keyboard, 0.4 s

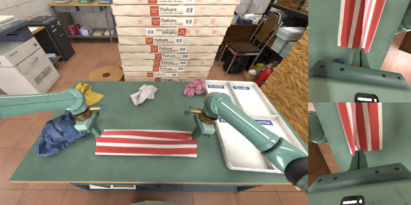R 189 545 276, -20 97 -15, 0 15 99, 3. L -266 544 292, 19 97 -16, -1 -16 -99, 2. Base. Head 0 48. Camera 1457, 0 74 67, 100 0 0

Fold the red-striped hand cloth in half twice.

R> f22 w24 k6 l1 x1 L> a1 f23 w25 k6 j1 x1
